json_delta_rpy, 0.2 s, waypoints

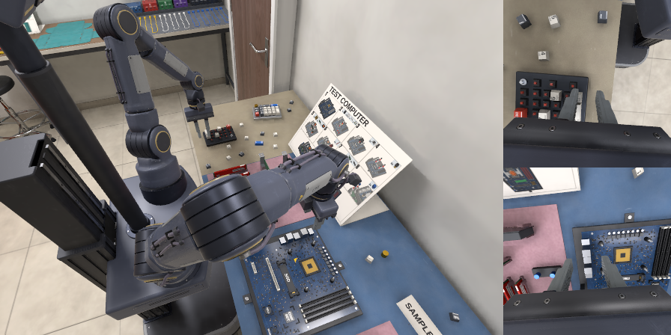R 461 -198 132, 0 0 -100, -2 -100 0, 47. L 253 361 53, 0 -28 -96, -100 2 0, 28. Base. Camera 189 -512 770, 20 64 -74, 95 -32 -2

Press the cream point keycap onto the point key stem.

{"right": {"position": {"x": 0.4, "y": 0.2, "z": -0.1}}, "left": {"position": {"x": -1.8, "y": -0.3, "z": -7.4}}, "base": {"forward": 0.1, "left": 0.0, "turn_left": 0.0}}
